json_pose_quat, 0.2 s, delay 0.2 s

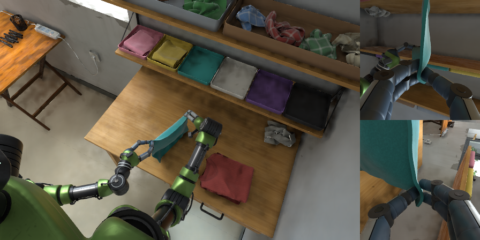R 691 -70 1009, 41 81 -41, -8 48 87, 0, tips 0 -8 146, 12 7 148, -12 7 147. L 465 20 1006, 93 -34 -13, 34 94 0, 0, tips 0 7 146, 12 -4 148, -12 -4 146. Base. Camera 120 -305 2017, 45 22 -86, 46 -89 1
{"right": {"position": [0.691, -0.070, 1.009], "rotation": [0.202, 0.076, 0.836, 0.505], "gripper": 0.000, "thumb": [0.000, -0.008, 0.146], "index": [0.012, 0.007, 0.148], "middle": [-0.012, 0.007, 0.147]}, "left": {"position": [0.465, 0.020, 1.006], "rotation": [0.651, 0.131, 0.739, -0.114], "gripper": 0.000, "thumb": [0.000, 0.007, 0.146], "index": [0.012, -0.004, 0.148], "middle": [-0.012, -0.004, 0.146]}, "base": [0.000, 0.000, 0.000]}

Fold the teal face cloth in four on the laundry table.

{"right": {"position": [0.704, -0.038, 0.976], "rotation": [0.201, 0.081, 0.845, 0.488], "thumb": [0.000, 0.011, 0.137], "index": [0.012, -0.007, 0.141], "middle": [-0.012, -0.008, 0.140]}, "left": {"position": [0.477, 0.052, 0.973], "thumb": [0.000, -0.010, 0.137], "index": [0.012, 0.011, 0.140], "middle": [-0.012, 0.007, 0.141]}}
